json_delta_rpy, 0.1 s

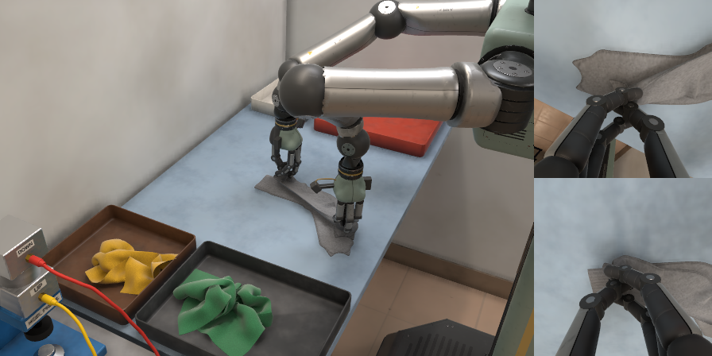R 609 21 45, 0 -1 -100, -100 0 0, 0, tips 0 5 141, 23 -15 138, 0 17 152, -23 -12 140. L 367 158 43, 0 0 -100, 53 -85 0, 0, tips 0 -7 141, 23 16 138, 0 -19 152, -23 16 138. Base. Camera 18 1227 933, 39 -73 -56, -88 -47 0

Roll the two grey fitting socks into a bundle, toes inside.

{"right": {"position": {"x": 3.6, "y": 5.6, "z": -3.1}}, "left": {"position": {"x": 2.7, "y": 5.1, "z": -3.1}}}
